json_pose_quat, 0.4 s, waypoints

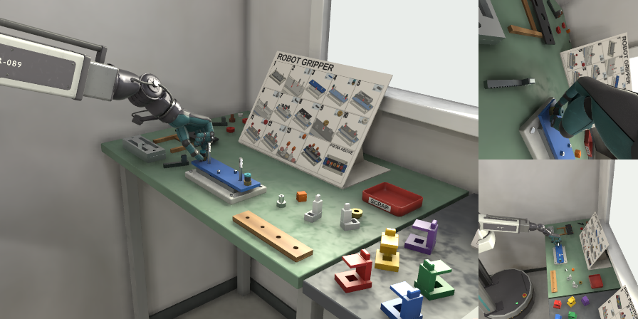R 646 -195 50, -2 -48 -88, 100 -2 -1, 0, tips 14 35 121, 16 62 122, 7 34 82, -8 30 74, -17 31 65. Base. Camera -281 -968 529, 76 53 -38, 58 -82 0
{"arm": {"position": [0.646, -0.195, 0.050], "rotation": [0.172, 0.692, 0.677, -0.180], "gripper": 0.000, "thumb": [0.014, 0.035, 0.121], "index": [0.016, 0.062, 0.122], "middle": [0.007, 0.034, 0.082], "ring": [-0.008, 0.030, 0.074], "little": [-0.017, 0.031, 0.065]}, "base": [0.000, 0.000, 0.000]}

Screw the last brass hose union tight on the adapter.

{"arm": {"position": [0.649, -0.195, 0.052], "rotation": [0.107, 0.876, 0.409, -0.232], "thumb": [0.020, 0.067, 0.105], "index": [0.022, 0.031, 0.109], "middle": [0.007, 0.032, 0.075], "ring": [-0.008, 0.028, 0.068], "little": [-0.016, 0.031, 0.058]}}
